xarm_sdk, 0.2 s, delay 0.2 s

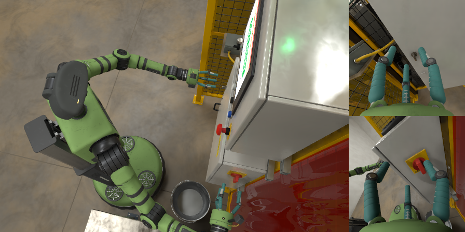R 390 -525 1101, 75 65 -12, 65 -76 1, 81. L 687 -41 974, 71 -71 0, -71 -71 -1, 56. Camera 182 -509 2163, 17 32 -93, 85 -53 -3
right.set_servo_cartesian([390.3, -524.7, 1100.7, 174.9, -83.2, 45.9])
right.set_gripper_position(678)
left.set_servo_cartesian([686.9, -41.5, 973.6, -118.3, -89.6, -106.5])
left.set_gripper_position(468)

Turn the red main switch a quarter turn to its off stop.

right.set_servo_cartesian([390.2, -524.6, 1059.8, 174.9, -83.2, 45.9])
left.set_servo_cartesian([686.9, -41.3, 932.2, -124.5, -89.6, -100.3])
